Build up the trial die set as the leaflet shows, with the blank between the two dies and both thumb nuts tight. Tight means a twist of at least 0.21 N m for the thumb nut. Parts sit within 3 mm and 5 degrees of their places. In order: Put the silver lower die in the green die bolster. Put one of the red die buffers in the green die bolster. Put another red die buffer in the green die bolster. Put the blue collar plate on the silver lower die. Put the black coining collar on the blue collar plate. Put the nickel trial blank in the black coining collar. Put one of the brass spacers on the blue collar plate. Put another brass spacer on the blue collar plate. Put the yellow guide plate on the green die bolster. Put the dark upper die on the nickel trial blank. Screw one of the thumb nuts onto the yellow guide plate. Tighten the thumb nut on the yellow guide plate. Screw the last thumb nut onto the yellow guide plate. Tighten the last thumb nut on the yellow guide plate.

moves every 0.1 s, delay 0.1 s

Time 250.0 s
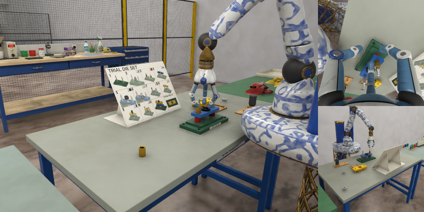C518 R546573490500600501430499571046t500469647i527516647m473516647e607455478

R456511469
R456511470
R456512469
R456512469499499501500
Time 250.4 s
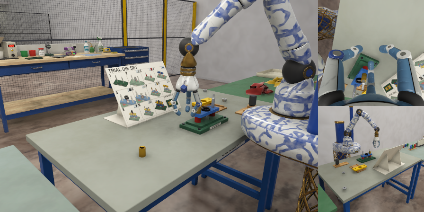C518 R527577477500600501430499571046t500469647i527516647m473516647e591462472

R455512469
R456513470
R456515470
R456516470
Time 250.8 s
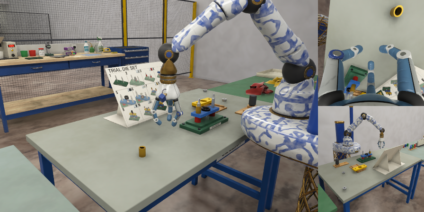C518 R508582463501600501429500570046t500469647i527516647m473516647e577473466

R457518470
R461520472
R470521480499500501500
R481520489
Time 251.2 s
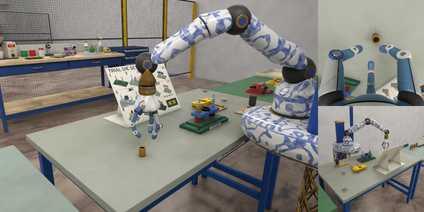C518 R490590450501600501429500570046t500469647i527516647m473516647e564491460

R491513496
hold
R500501500
hold
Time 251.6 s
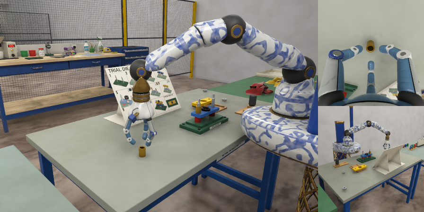C518 R487594448500600500429500570046t500469647i527516647m473516647e560498458

R500502500
R500509499
R501517498
R501518498
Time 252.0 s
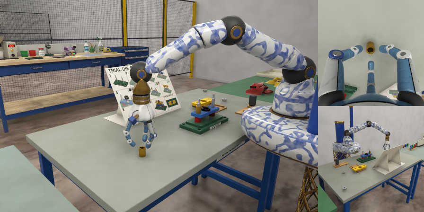C518 R487597448500600500429500570046t500469647i527516647m473516647e560499458

R500515499
R500509500
hold
hold
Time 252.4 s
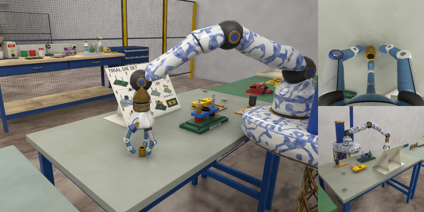C518 R487603447500600500429500570046t500469647i527516647m473516647e559503458

Rt500503500i498498500m502499500
Rt500508500i493495500m507496500
Rt500512500i490494500m510494500
Rt500512500i489494500m510494500
Rt500506500i495497500m506497500
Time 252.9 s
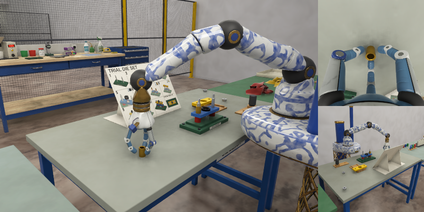C518 R487603447500600500429500570034t500476647i522512647m478513647e559503458

Rt500504498i494497497m505497497
Rt500508496i489493494m511494494
Rt500513494i483490490m516491491
Rt500508497i489494495m510494496
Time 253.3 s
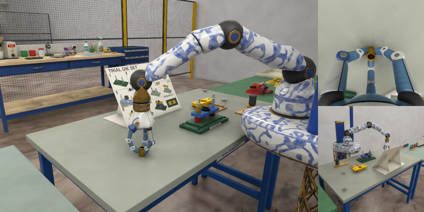C518 R487603447500600500429500570021t500482646i516509646m484509646e559503458

hold
hold
R505490502
R512480506
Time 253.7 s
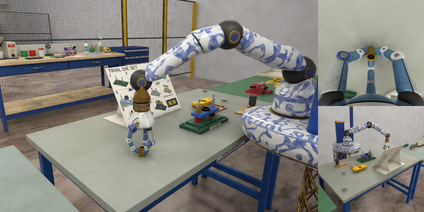C518 R487603447500600500429500570020t500483646i515509646m484509646e559503458

R524476514
R534477521t500509496i489494494m510494494
R539478526t500510495i487493493m512493493
R540480529t500511494i485492492m513492492e527463510
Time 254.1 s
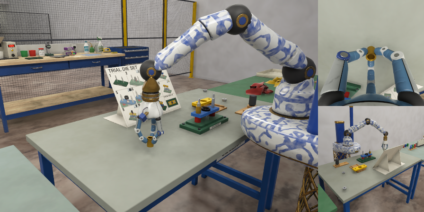C518 R496594453499600500429499570020t500483646i515509646m484509646e566488460

R540481530m514491493
R539482530t500511495
R538482533
R537482534
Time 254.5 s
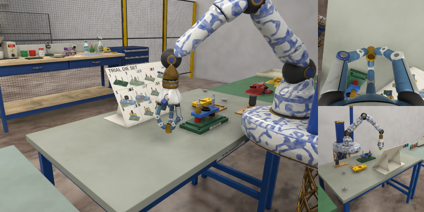C518 R513585466499600500429499570019t500483645i515509646m484509646e578472466

R536483534
R535483535
R534483536
R534483537
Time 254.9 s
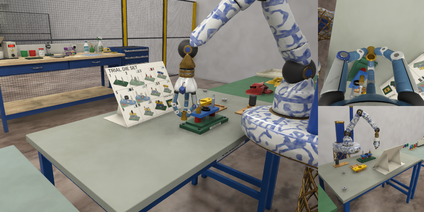C518 R529578481499600500429499571019t500483646i515508646m484509646e591462473

R533484538
R532484539
R531485540
R530485541
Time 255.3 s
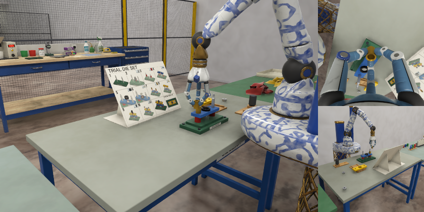C518 R544571497499600500429499571019t500483646i515508646m484509646e604456480

R529485541
R529486542
R528488543
R526489544
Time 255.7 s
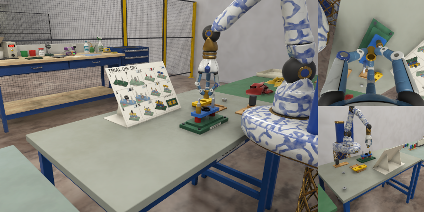C518 R558564517499600499429499571019t500483646i515508646m484509646e616453484

R524492545
R522496544
R516504533
R509509521501500499500
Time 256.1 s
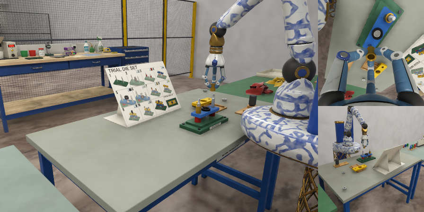C518 R568561534499600499429500571019t500483646i515508646m484509646e617453487

R503507510
hold
hold
hold
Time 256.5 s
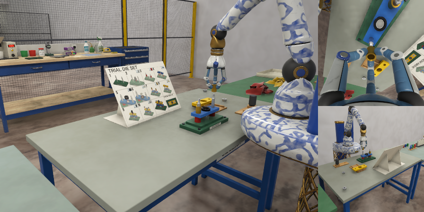C518 R570564540500600500429500571019t500483646i515508646m484508646e614454490

R500507498
R499515497
R499518498
R500517499
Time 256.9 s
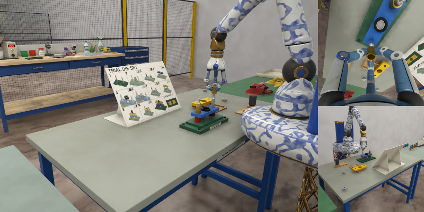C518 R570567539500600500429500571019t500483646i515508646m484508646e612454490

R500515499i486491492m514492492
R500515499
R500520500e485506504
R500525500
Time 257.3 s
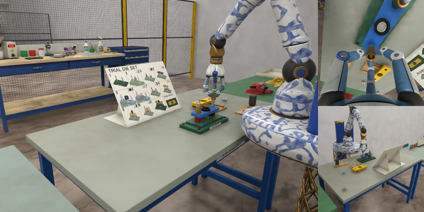C518 R570575539500600500429500571019t500483646i515508646m484509646e607456493

R500521499
R501514499
R501506499
hold
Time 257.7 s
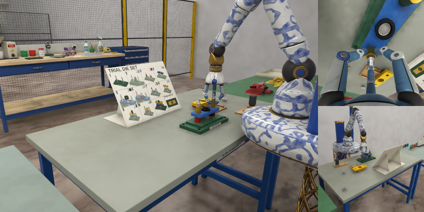C518 R570584539500600500429500571019t500483646i515508646m484509646e601459495

hold
R500500500t500508496i489493494m511493494
Rt500503499i496498498m504498498
Rt500499500i501500500m499500500
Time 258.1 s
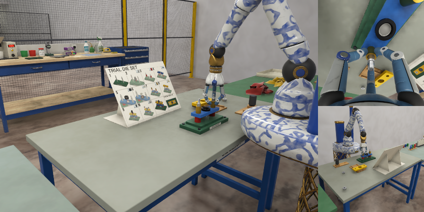C518 R570584539500600501429500571019t500483646i516508646m484509646e600460496

Rt500499500i501501500m499501500
Rt500498500i501501500m499501500
Rt500498500i502501500m498501500
Rt500494500i505503500m495503500
Rt500492500i507504500m493504500
hold
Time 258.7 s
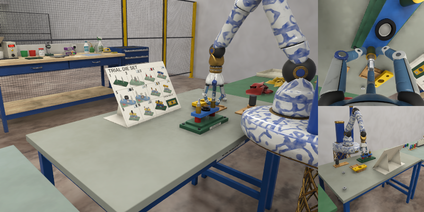C518 R570584539500600501429500571029t500478646i520511646m480511646e600460496

hold
Rt500498500
Ri501501500
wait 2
R500488500
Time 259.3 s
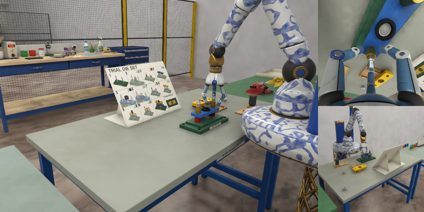C518 R570584539500600501429500571041t500472646i525514646m475514646e600460496

R500475500t500496500i503502500m497502500
R500465503t500490500i508505500m492505500
R500462509t500486500i513507500m488507500
R500479525t500483500i515509500m485509500
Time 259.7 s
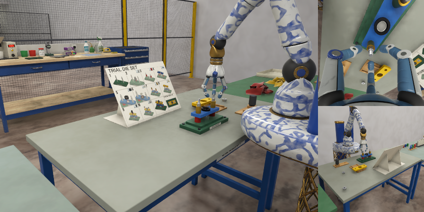C518 R570572540499600501429499571052t500466646i529517646m471517646e607456492

R499499541t500485500i514508500m486508500
R498511549i510506500
R499515548
R499516547
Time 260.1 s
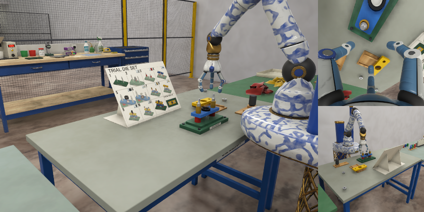C518 R569572557500600500429500571086t500449646i544525647m456525646e603459499

R499517548
R499518548
R499519547
R499519546
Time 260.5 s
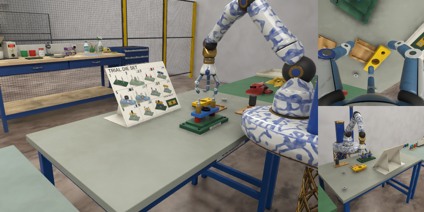C518 R569579578500600500429500570088t500448646i545526646m455526646e594470514

R499520546
R499521545500500501500
R499522542
R499521531
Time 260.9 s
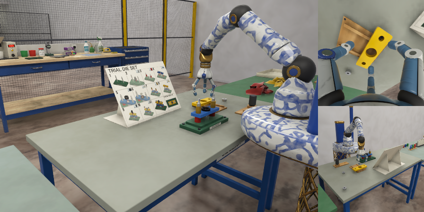C518 R569588598500600499429501570088t500448646i545526646m455526646e591484530

R499518518
R499510508
hold
hold
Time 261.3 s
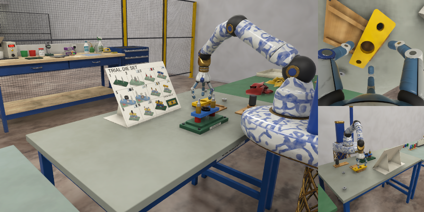C518 R568594605500600499429500570088t500448646i545526646m455526646e591494537

hold
R500502500502500502500
R500504500504500504500
R501509499505500504500e500494496
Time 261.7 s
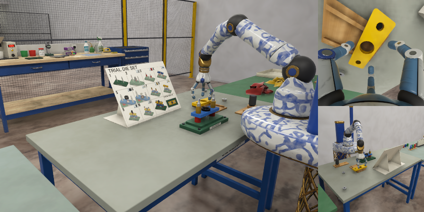C518 R568595605497600502429496570088t500448646i545526646m455526646e591492537

R501513499504500504500e499498498
R501513499e500501500
R500511500501500501500t500503500i497499500m503498500e500503502
R500506500500500500500t500509500i493496500m507496500
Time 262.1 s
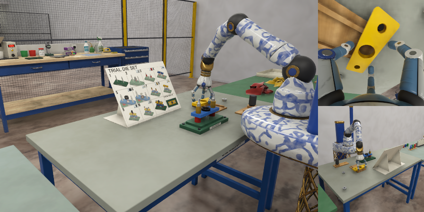C518 R568601605493600506429491570087t500449646i545526646m456526646e591493537

R500502501499500498500t500512500i489494500m511494500
R500501501498500498500t500512500i490494500m510494500
R499501500498500498500t500499500i490494500m502498500
R499502501498500497500i490493500m497500500
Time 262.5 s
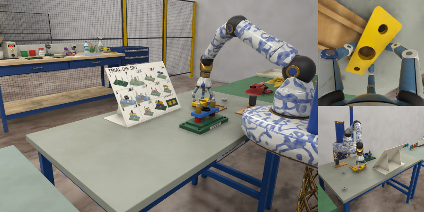C518 R568602605495600504429494570071t500454647i537523647m464522647e590494537

R499502501497500497500t500510498i492493498m510493498
R500502500497500497500t500520496i482488493m522487493
R501503500497500497500t500528493i474483488m531482488
R500503501497500496500t500527493m522483490
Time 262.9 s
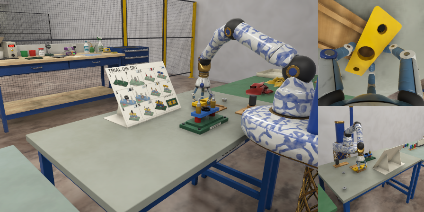C518 R568602605500600500429500570061t500454646i528521645m473521645e589497538

R500503500497500496500t500531492i483481492m514482493
R501502500498500498500t500529492i492481494m507481495
Ri494480495m506480495
hold
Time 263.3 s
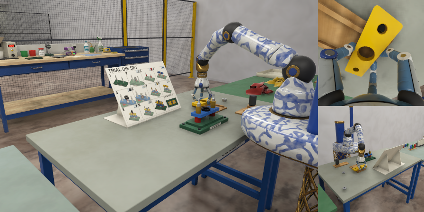C518 R568603605504600496429505570051t500454646i518520642m481520643e588501540

Ri495479495m505479495
Ri496479495m504479495
hold
R501500499i497478496m502478496
R501492498
R500483495i487484493m514484493
R497472482
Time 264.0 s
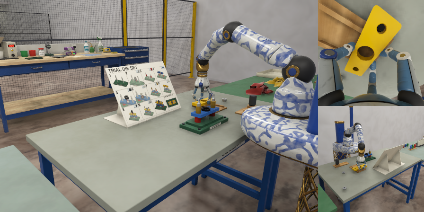C518 R568601605503600496429505570051t500453647i518518644m480518644e588500539

R495466468
R494463459
R493464456
R492467454
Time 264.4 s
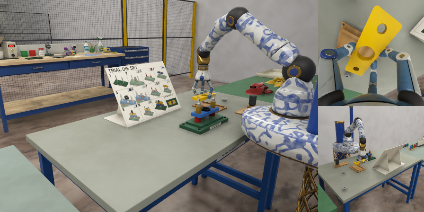C518 R565586588503600497429504570049t500454647i517520643m483519643e588482525

R493469453t500529492i490483492m510483492
R493470453
R492471452499500499500
R492472452
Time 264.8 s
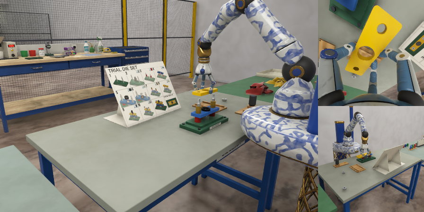C518 R562576570503600497429504570048t500454647i516519643m484519643e591471513

R492472451i491482492m508482493
R493474451
R493477451
R492484450
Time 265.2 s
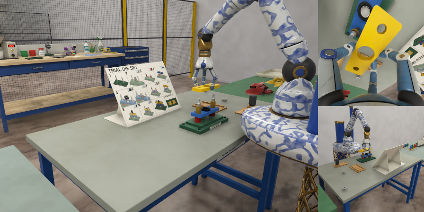C518 R559566549503600497429504570048t500453647i516519643m484519643e598461498

R492493452i492482493m508482493
R495505466
R497513483
R499510494i493481493m507481493
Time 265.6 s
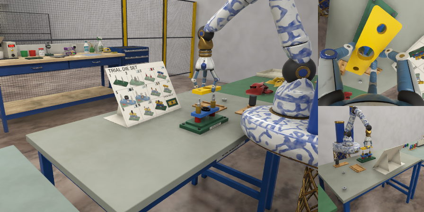C518 R556566532503600497429505570048t500453647i516519643m484519643e604457489

hold
hold
R500497500
R500498500
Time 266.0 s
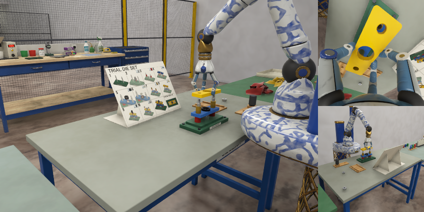C518 R556569531503600496429505570048t500453647i516519643m484519643e602457489

R501503499502500500500e496502496
R501508498503500500500i494481493m506480493
R500511498502500499500
R500512499
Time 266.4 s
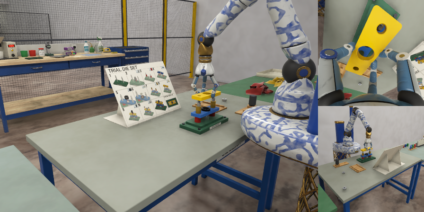C518 R556572530503600499429503571048t500453647i516519643m484519643e601458488

R501511500
R501508500
R501506500
R500505500t500530492i495480494m505480494
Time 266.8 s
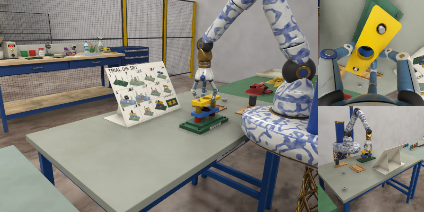C518 R556578530504600499429503571048t500453647i516519643m484518643e597460489

R500502499
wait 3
Rm504480494
R501500500500500500500t500516497i496492497m503491497
Rt500501500i499500500m501500500
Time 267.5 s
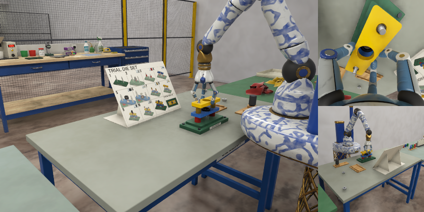C518 R556580530504600499429503571048t500453647i516518643m484518643e596460490

Rt500499500i501500500m499500500
R500499500t500498500i502500500m498500500
Rt500498500i503500500m497500500
Rt500498500i503500500m497500500
Rt500492500i516505502m484505502
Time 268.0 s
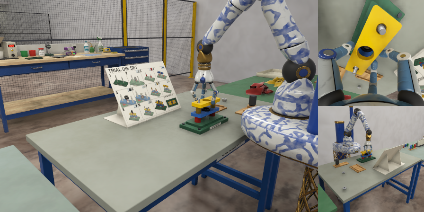C518 R556580530504600499429503571054t500450647i518521643m482521643e596461490

Rt500488500i530512503m470512503
Ri530509502m468509502
Rt500496500i518504501m482504501
Rt500501500i506499500m494499500
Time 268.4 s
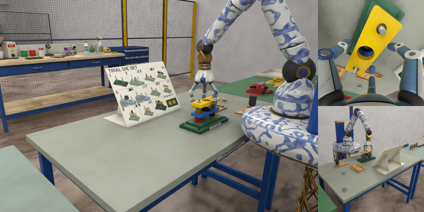C518 R556580530504600499429503571097t500439647i545529646m454529646e596461490

Rt500504500
Rt500505500
Rt500505500
hold
hold
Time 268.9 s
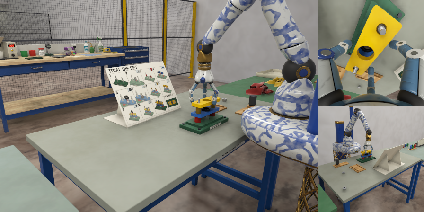C518 R556580530504600499429503571096t500443647i548528646m452528646e596461490

R500488500
R502475501t500501500i497498501m503498501
R513469508t500506500i492495501m508495501
R524469517t500510500i489493500m511494500
